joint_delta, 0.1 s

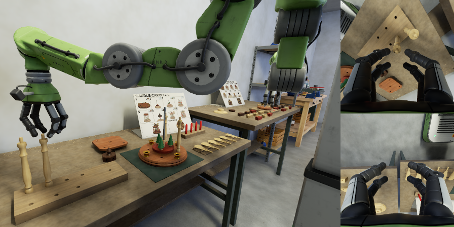R joints 70 0 78 38 112 157 -48, 241 -630 1020, 0 0 -100, 0 100 0, 46, tips 18 -31 147, 18 31 146, -18 31 146, -18 -31 146. L joints 30 15 62 29 130 136 -35, 530 451 970, -1 -1 -100, 71 71 -1, 30, tips 18 23 147, 18 -23 147, -18 -23 147, -18 22 147. Torso joints 752. Base. Camera -99 512 1160, 71 -66 -22, -67 -74 5

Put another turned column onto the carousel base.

R500500496505496504496501t500499500i500500500m500500500r500500500 L501490474505540439539499t500501499i500500500m500501499r500500500 B500500500
